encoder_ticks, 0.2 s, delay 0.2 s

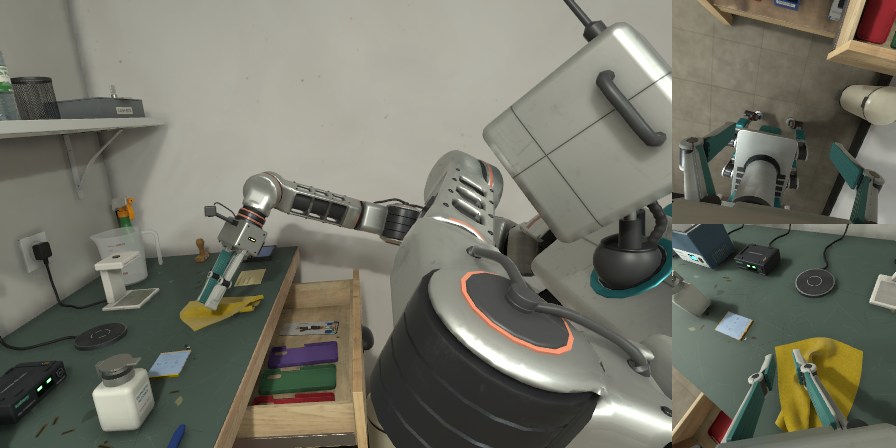R joints 133 41 -68 62 -113 90 -46, 902 -327 913, 49 41 -77, 64 -77 -1, 30. L joints 154 4 -78 108 -98 115 -110, 421 -40 898, -5 0 -100, 0 -100 0, 144. Torso joints 58. Camera 563 499 1266, 6 -97 -25, -99 -4 -10
3560,2516,1279,2752,759,3076,1528,30,3801,2099,1161,3282,934,3357,793,144,58

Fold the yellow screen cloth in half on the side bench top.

3598,2392,1204,2599,723,3136,1486,30,3801,2099,1161,3281,934,3357,793,144,58
